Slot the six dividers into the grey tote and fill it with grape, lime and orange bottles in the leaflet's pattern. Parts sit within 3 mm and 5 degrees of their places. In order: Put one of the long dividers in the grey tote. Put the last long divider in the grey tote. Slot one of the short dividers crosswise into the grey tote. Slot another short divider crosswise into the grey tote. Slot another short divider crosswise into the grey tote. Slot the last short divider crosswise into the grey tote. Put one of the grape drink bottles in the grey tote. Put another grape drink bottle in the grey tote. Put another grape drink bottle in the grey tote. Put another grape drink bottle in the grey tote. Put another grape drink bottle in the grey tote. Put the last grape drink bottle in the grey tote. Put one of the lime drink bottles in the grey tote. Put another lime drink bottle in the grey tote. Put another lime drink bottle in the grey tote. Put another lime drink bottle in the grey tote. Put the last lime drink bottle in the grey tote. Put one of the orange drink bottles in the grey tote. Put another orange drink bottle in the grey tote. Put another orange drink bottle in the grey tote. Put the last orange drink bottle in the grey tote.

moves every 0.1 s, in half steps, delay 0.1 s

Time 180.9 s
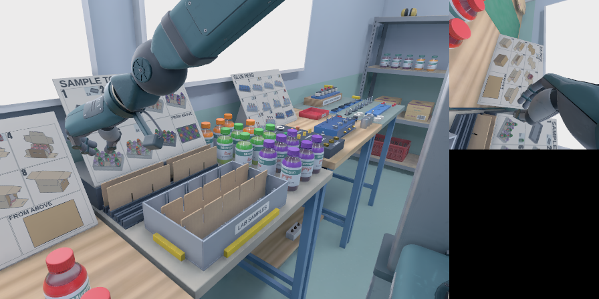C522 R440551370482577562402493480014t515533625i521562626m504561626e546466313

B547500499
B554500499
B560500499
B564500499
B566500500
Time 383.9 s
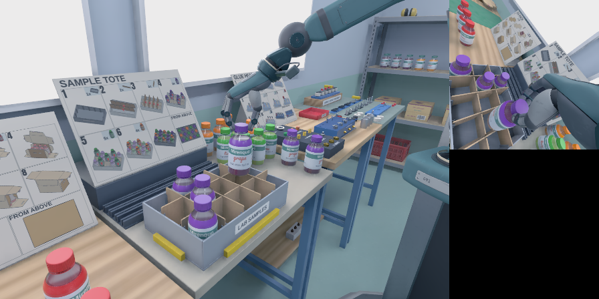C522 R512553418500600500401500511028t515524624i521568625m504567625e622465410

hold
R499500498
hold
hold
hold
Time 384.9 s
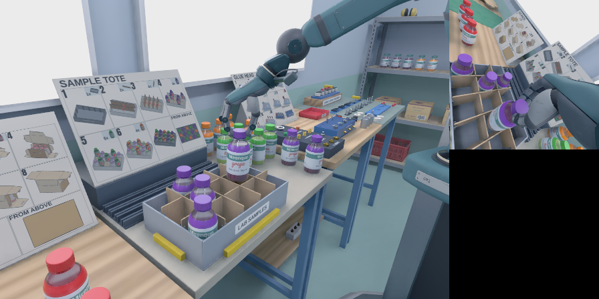C522 R511556417500600500400500510028t515524624i521568625m504567625e619466410

R500510500
R500510500
R502508499
R503508501
R501510502
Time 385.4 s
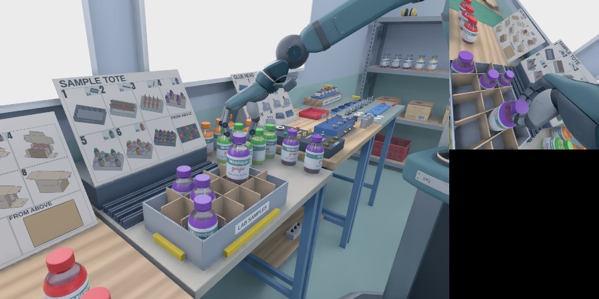C522 R511560417500600500400500510028t515524624i521568625m504567625e618466410

R500510500
R500510500
R500508500
R500508500
R500510500
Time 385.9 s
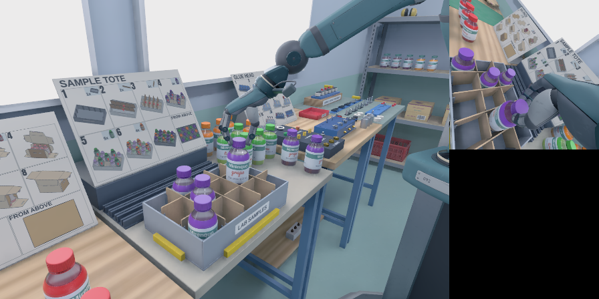C522 R511563417500600500400500510028t515524624i521568625m504567625e617467410

R502510499
R502510499
R500508500
R500508500
R500510500
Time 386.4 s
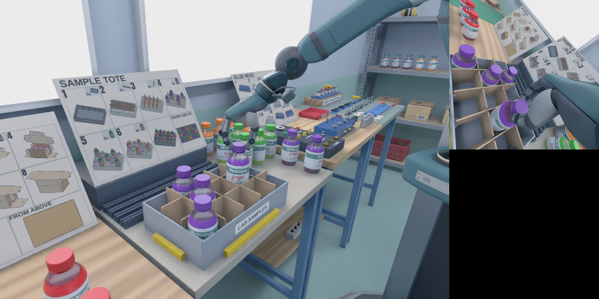C522 R511566417500600500400500510028t515524624i521568625m504567625e616467410

R500510500
R500508500
R500508500
R500508500
R500510500
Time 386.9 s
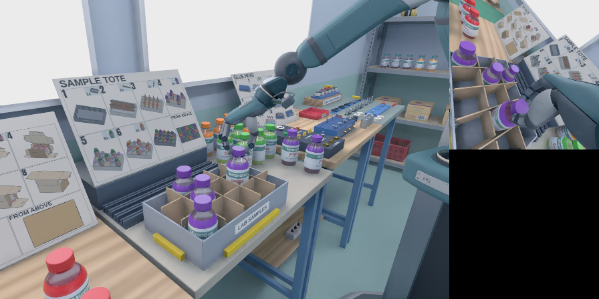C522 R511569417500600500400500510028t515524624i521568625m504567625e614468410

R502510499
R502510499
R501508502
R501508502
R500510500
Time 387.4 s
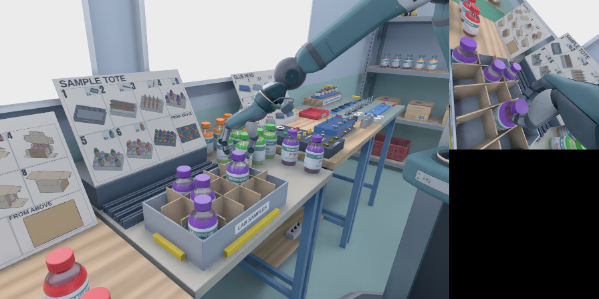C522 R511572417500600500400500510028t515524624i521568625m504567625e613469411

R500510500
R500510500
R500508500
R502508499
R502508499
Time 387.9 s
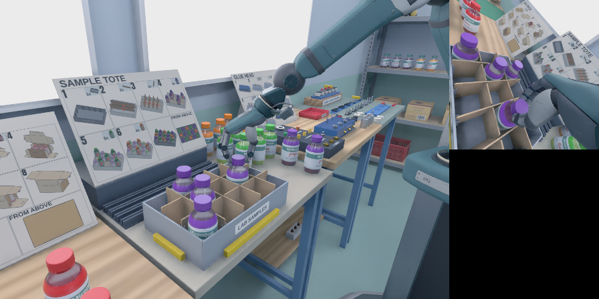C522 R511575417500600500400500510028t515524624i521568625m504567625e611470411

R500508500
R500506500
R500504500
R500504500
R500504500
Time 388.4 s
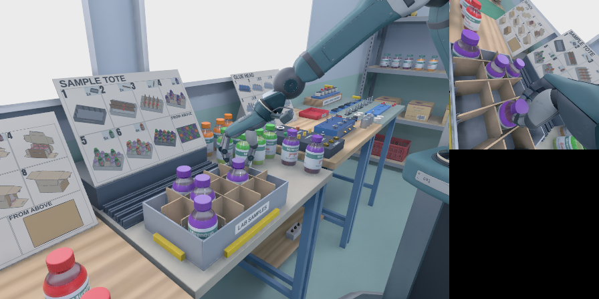C522 R511577417500600500400500510028t515524624i521568625m504567625e610471411

R500504500
R500506500
R500498500
hold
hold
hold
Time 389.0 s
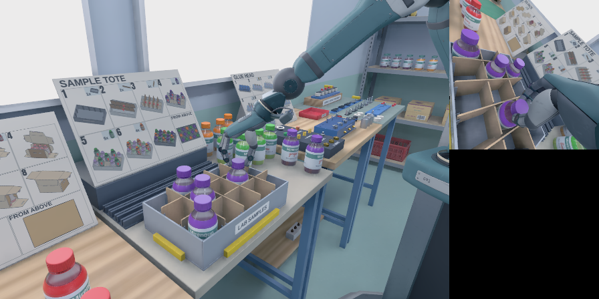C522 R511577417500600500400500510028t515524624i521568625m504567625e610471411

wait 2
R500500500t501513497i500491498m500496499
Rt500502500i500499500m500499500
Rt500498500i500502500m500502500
Rt500497500i500504500m500504500
Rt500493500i500508500m500509500
Rt501491500i500509500m500511500
Rt501494500m500508500
Rm500503500
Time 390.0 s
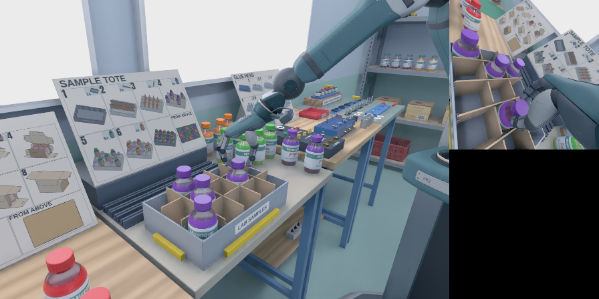C522 R511577417500600500400500510045t515517624i521576625m504576626e609471411

hold
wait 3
R502496499
R502490499
R500480500
R500472500
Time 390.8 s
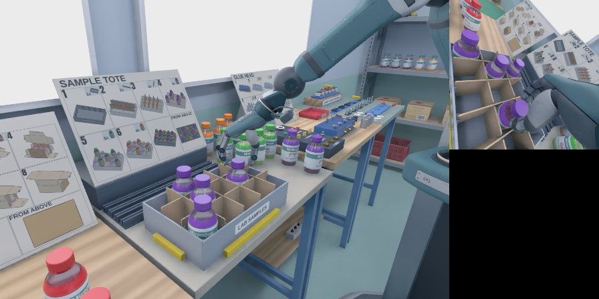C522 R511576417500600500400500510050t515514624i521579625m504579626e611470411

R500462500
R503452501
R513448508500502500500
R525452519500504500500
R545472536500510500500
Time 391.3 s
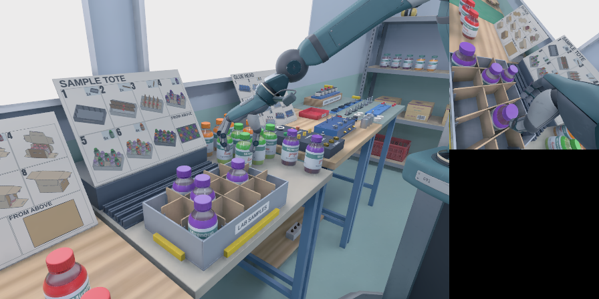C522 R512565418500600500401500511050t515514624i521579625m504579626e616467410

R562492552500514500500
R571500559499514498500
R572498561499516498500
R572498561500516500500
R574500562502516499500
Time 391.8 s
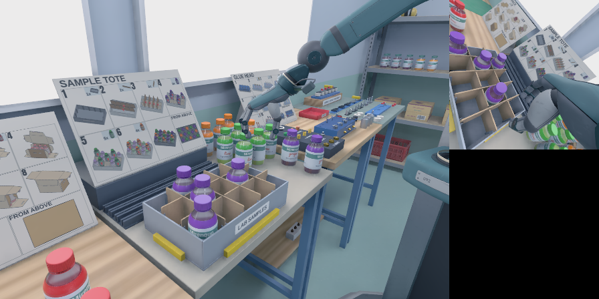C522 R528562431500600500403500523050t515514624i521579625m504579626e630462412

R574500562501518497500
R572500563499520498500
R572500563500520500500
R572500563502520499500
R575500564499522498500
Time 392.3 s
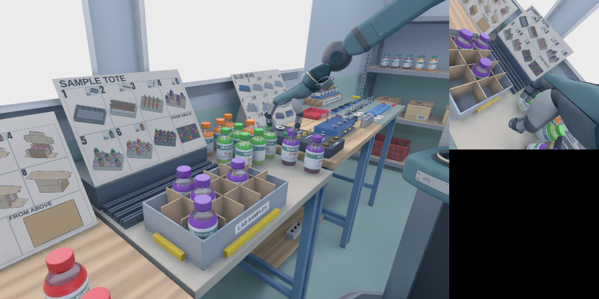C522 R547562446499600500408500539050t515514624i521579625m504579626e643459411

R575500564499524498500
R575500564501524497500
R577500566502524499500
R577500566502526499500
R576500562501526497500
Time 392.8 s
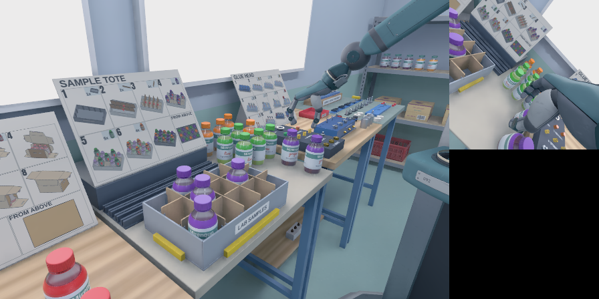C522 R567562462499600500419500558050t515514624i521579625m504579626e652459407

R571508557499524498500
R562516552501520497500
R541526535502512499500
R518530517
R506526506
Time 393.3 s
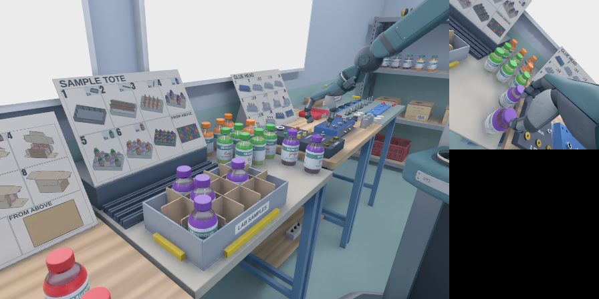C522 R582565475500600500431500572050t515514624i521579625m504579626e653459406

R504518505
R503508503
R501502502500500500500
hold
hold
R500504500
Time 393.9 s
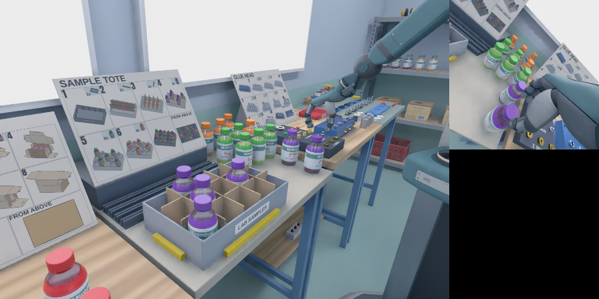C522 R583569476500600500431500573050t515514624i521579625m504579626e651459409

R500508500
R500516500
R501520497
R499524498
R500524500
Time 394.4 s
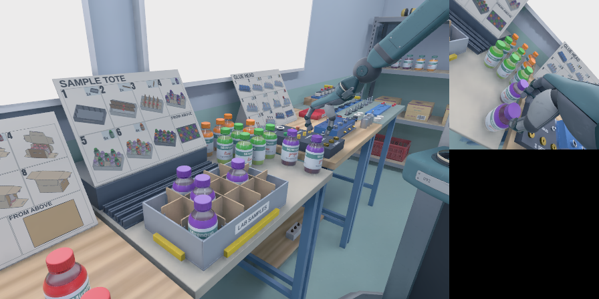C522 R583572476500600500431500573050t515514624i521579625m504579626e649459411

R500522500
R502520499
R500514500
R500510500
hold
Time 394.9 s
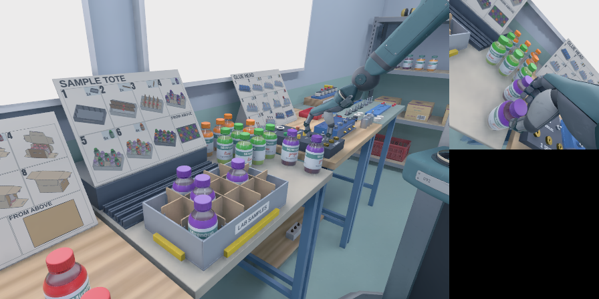C522 R583578476500600500431500573050t515514624i521579625m504579626e646459415

hold
hold
Rt500506500i500495500m500495500
hold
Rt500505500i500495500m500495500
Rt500504500i500495500m500495500
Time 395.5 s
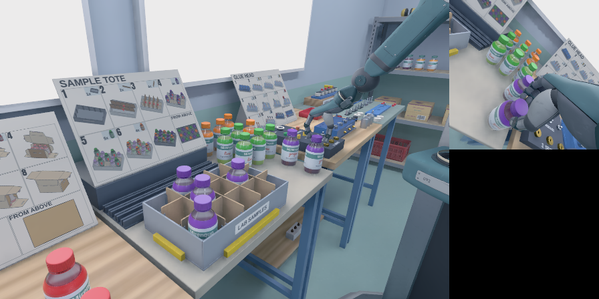C522 R583578476500600500431500573042t515518624i521576625m504576626e645459415

Rt500504500i500495500m500494500
Rt500504500i500495500m500494500
Rt500504500i500495500m500494500
Rt499501500i500501500m500494500
Rt500504499i500497499m500499499
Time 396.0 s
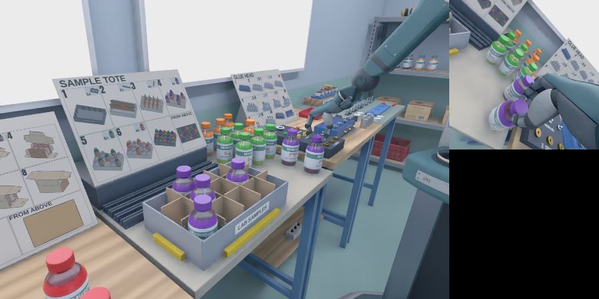C522 R583578476500600500431500573031t516523625i521570626m504568626e645459415

Rt501512497i500492498m500497498
Rt501516496i499490498m501496498
hold
Ri499490498m500494498
R500498500t501515496i500489497m500494498
R500496500
R500490500t501516496
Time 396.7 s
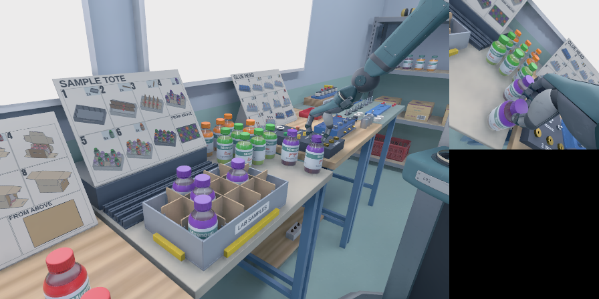C522 R583578476500600500431500573028t516524624i521569625m504567625e645459415

R500482500t501517496i499488497m501494498
R501468502t501519495i499487497m501493498
R501448502t502521494i499486496m500493497
R500436500
R499436498
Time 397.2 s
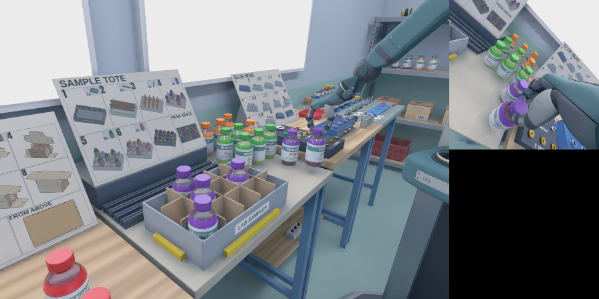C522 R583570476500600500431500573028t515524624i522568625m504566625e650459410

R497436499
R494436495499498498500
R484440484500494500500
R471450467500488500500
R460466452500482500500
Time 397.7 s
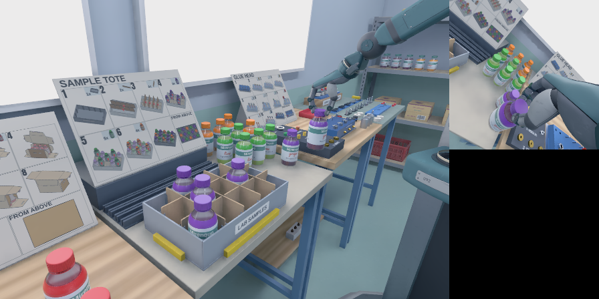C522 R581553473500600500429500570027t515524624i522568625m504566625e658459401

R451482444500478500500
R447494439498478501500
R444500436498478501500
R442500435498476501500
R441498433500476500500
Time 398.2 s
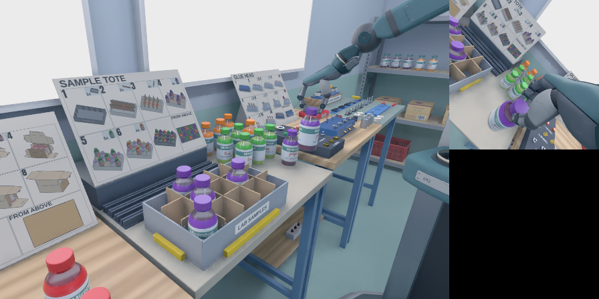C522 R568550458500600500416500555027t515524624i522568625m504566625e661459401

R441500433498476501500
R441500433498478501500
R441498433499478503500
R443500432499480503500
R445500431498480501500
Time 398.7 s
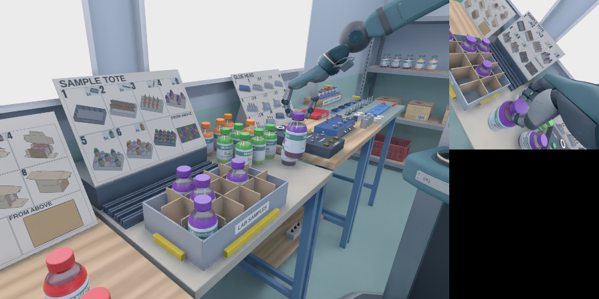C522 R553550442500600500407500536027t515524624i522568625m504566625e656459405

R445500433500480500500
R443500434501480502500
R443500432499482503500
R443500432498482501500
R445500433498482501500
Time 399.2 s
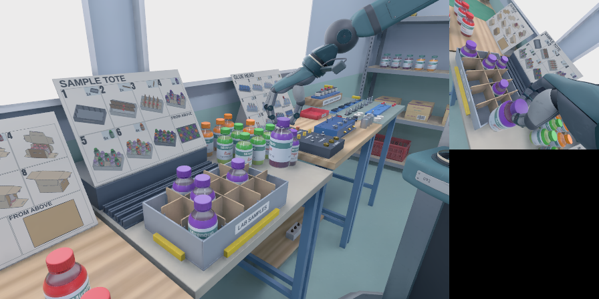C522 R539550425500600500402500519027t516525624i522568625m504566625e647459408

R445500433498484501500
R445498433498484501500
R450504440499486503500
R463514457499490503500
R481518473
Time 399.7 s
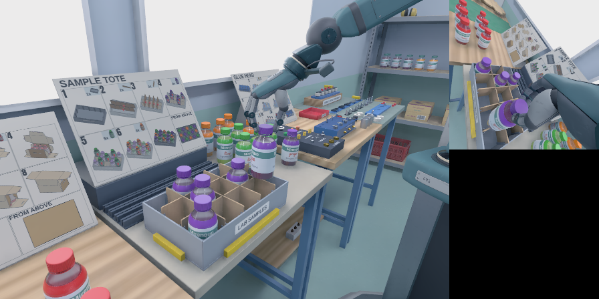C522 R525551409500600500400500505027t516525624i522568625m504566625e635460408

R493516485
R499510496
hold
hold
hold
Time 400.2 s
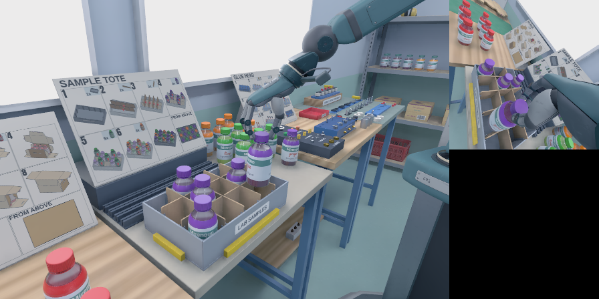C522 R524554407500600500400500503027t516525624i522568625m504566625e631461407

R501500497500498500500
R499504496
R499506496
R499508498
R502508499
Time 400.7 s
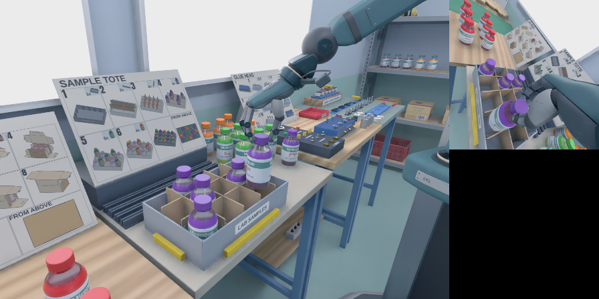C522 R524555406500600500400500503027t516525624i522568625m504566625e631462407

R500510500
R500510500
R502510499
R502508499
R500508500
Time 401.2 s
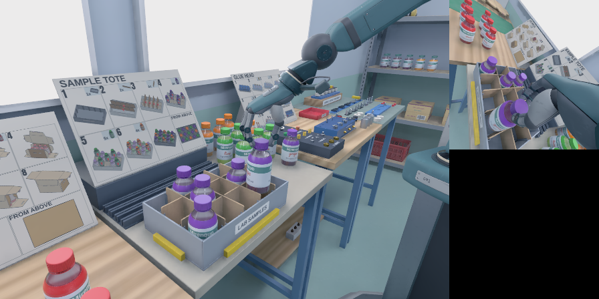C522 R524559406500600500400500503027t516525624i522568625m504566625e630462407

R500510500
R500510500
R500508500
R500508500
R500508500m501494498
